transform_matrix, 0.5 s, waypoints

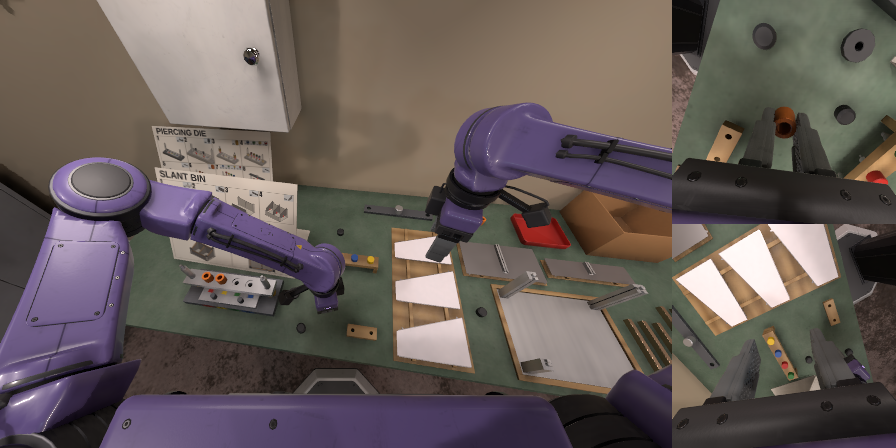R 366 -194 313, 0 0 -100, -92 38 0, 56. L 332 28 63, 0 0 -100, 98 20 0, 23. Base. Head 0 52. Camera 125 -1 672, 62 0 -79, 0 -100 0
right matrix: -0.381 -0.924 -0.001 0.366 -0.924 0.381 -0.004 -0.194 0.004 -0.001 -1.000 0.313; gripper: 0.056
left matrix: -0.205 0.979 0.000 0.332 0.979 0.205 0.004 0.028 0.004 0.001 -1.000 0.063; gripper: 0.023
base: 0.000 0.000 0.000
head: 0.001 0.907

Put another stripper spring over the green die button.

right matrix: -0.383 -0.924 -0.001 0.366 -0.924 0.383 -0.006 -0.194 0.006 -0.001 -1.000 0.312
left matrix: -0.212 0.977 0.001 0.426 0.977 0.212 -0.002 0.205 -0.002 0.000 -1.000 0.114; gripper: 0.000
